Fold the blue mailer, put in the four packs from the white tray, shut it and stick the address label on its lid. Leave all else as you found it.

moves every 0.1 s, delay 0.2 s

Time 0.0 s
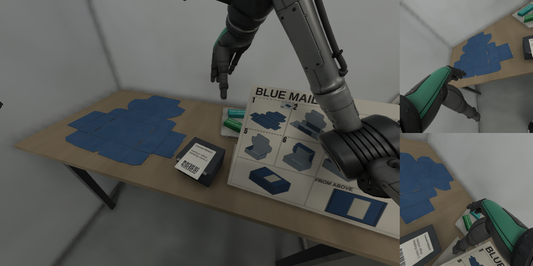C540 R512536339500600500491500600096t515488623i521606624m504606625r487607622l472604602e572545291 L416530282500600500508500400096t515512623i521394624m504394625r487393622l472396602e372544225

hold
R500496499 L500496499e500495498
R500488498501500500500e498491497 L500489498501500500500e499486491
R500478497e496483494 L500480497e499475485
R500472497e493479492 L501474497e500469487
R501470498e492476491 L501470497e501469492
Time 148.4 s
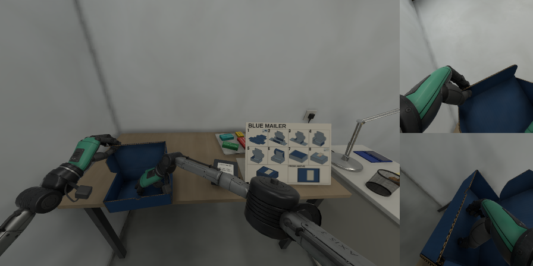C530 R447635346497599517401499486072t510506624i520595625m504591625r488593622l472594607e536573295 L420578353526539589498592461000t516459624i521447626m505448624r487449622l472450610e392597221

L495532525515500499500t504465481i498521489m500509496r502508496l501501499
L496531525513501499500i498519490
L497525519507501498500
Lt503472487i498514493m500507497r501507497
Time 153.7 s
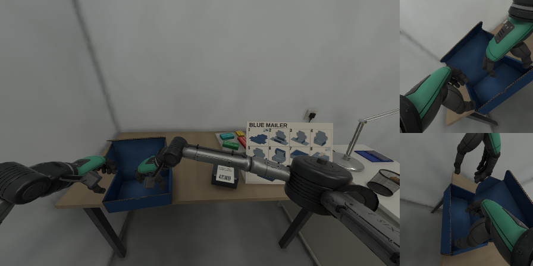C530 R456608333496600509408493539072t515505625i521590626m504592625r488594622l473592608e563562298 L423599324499598519501519402050t515485624i521421625m504421625r488420622l473418609e394598224

R526492486498520502500t500502500i500498500m500498500r500498500e524500494 L504546504t501487498i500506499m500503499r500506500l500506500
R526493486498521502500t500511500i500494500m500495500 L502542503t500496500i500504500m500504500r500504500l500504500
R526493488498521502500t500500499i500499500m500498500r500498500l500499500 L501536502t500497500i500504500m500505500r500505500l500505500
R529495491499521502500t500501500i500499500 L500523501t500499501i500503501r500505500l500505500
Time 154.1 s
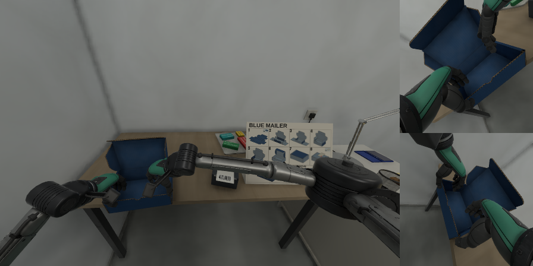C530 R467605328494599508423490563068t515506625i521588625m504590625r488592622l472593608e573562296 L426618325500599514501514401037t515476623i521425625m504424625r488425622l473424609e398601220

R532497494499521502500t500494499i500503500 Li500504500m500505500r500505500l500505500
R536499498500521501500t500497500i500502500l500499500 Lt500497500i500504500m500505500r500505500l500505500
R540502502501520500500l501500500e523500490 Lt500496500i500505500m500505500r500505500l500505500
R542503505501520500500e524499489 Lt500496500m500505500r500505500l500505500
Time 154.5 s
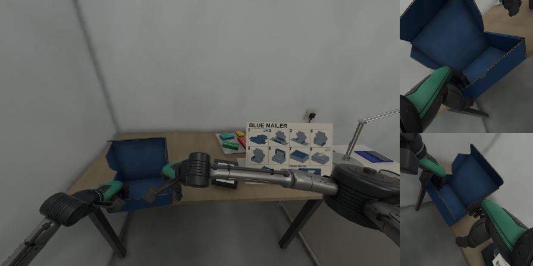C530 R479603326493599510445488583068t515505624i521589625m504589625r488590622l472591608e582564292 L426624326500599514501514401031t515475624i521429625m504430625r488431622l473429609e399602218

R540503505501519500500l500501500e522500489 L500500500t500496500i500504500m500505500r500505500l500505500
R526501503500513500500e513501492 Lt499496500i500505500m500505500r500505500l500505500
Re504500497 Lt499496500m500505500r500505500l500505500
Lt500496500i500504500m500505500r500505500l500505500
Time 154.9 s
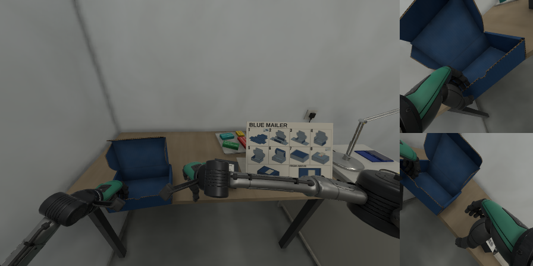C530 R494603327494599513467486593070t515504624i521589625m504589625r488590622l472592608e590563288 L425624325500599514501514401021t515471624i521434625m504436625r488437622l473435609e399602217

R499501500500500499500 Lt500496500i500505500m500505500r500505500l500505500
Lt500496500m500505500r500505500l500505500
Lt500495500i500505500m500505500r500505500l500505500
Lt500501500i500505500m500505500r500505500l500505500
